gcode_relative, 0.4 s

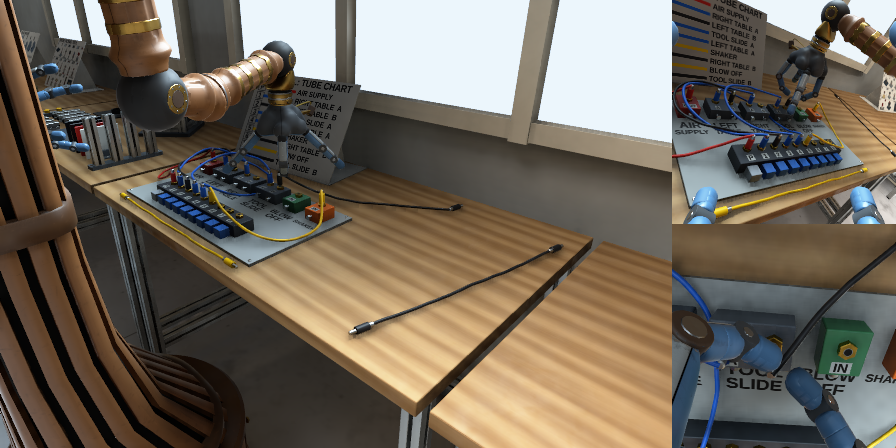R 495 -77 82, 0 0 -100, -63 -78 0, 12, tips 0 -16 163, 146 0 157, 0 16 163, -146 0 158. L 123 297 244, 84 -55 2, -19 -26 95, 195, tips 0 110 179, 110 0 179, 0 -109 179, -109 0 179. Camera -220 -1006 505, 63 64 -44, 72 -70 0

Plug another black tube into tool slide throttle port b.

T1 G91 G1 X-0.1 Y0.4 Z8.7 A0.0 B0.0 C0.0 S12.7
